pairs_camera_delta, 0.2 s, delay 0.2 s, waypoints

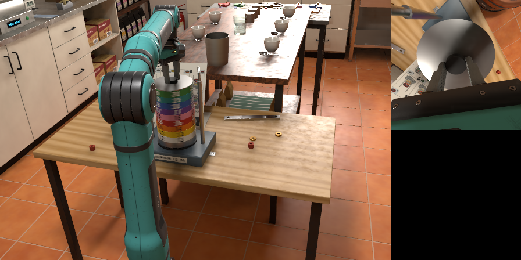R -86 -192 1480, 6 87 50, -69 40 -61, 39. Base. Camera 876, -6 -87 -49

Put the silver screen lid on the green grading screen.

position x=+0 y=+2 z=+1 rotation rx=+0.0 ry=-0.6 rz=+0.0 grip=+15 | base forward=+0 left=+0 turn_left=-0.1
